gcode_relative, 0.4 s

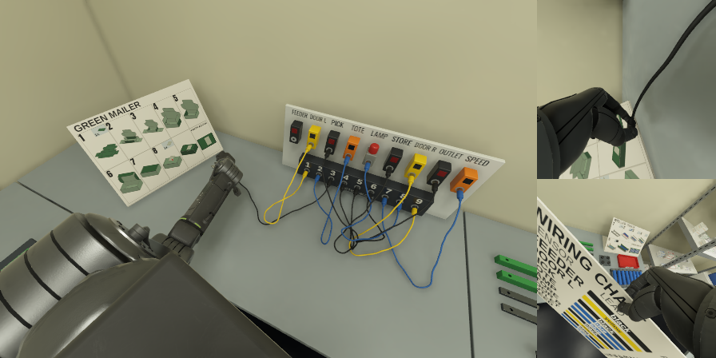R 288 -726 1403, -16 11 -98, 83 -52 -19, 0, tips 12 34 104, 17 43 105, 5 43 104, -11 42 102, -23 42 91. L 491 565 903, -12 73 -67, -98 -19 -3, 3, tips 13 -28 104, 13 -49 105, 5 -38 52, -8 -35 47, -18 -35 43. Base. Head 37 49. Camera 115 45 1540, 52 40 -75, 60 -80 0

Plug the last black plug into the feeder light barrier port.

T2 G91 G1 X-0.9 Y-42.7 Z34.8 A-0.2 B0.5 C-16.7 S0.0
T2 M100 (ring) -0.9 -1.7 -0.5
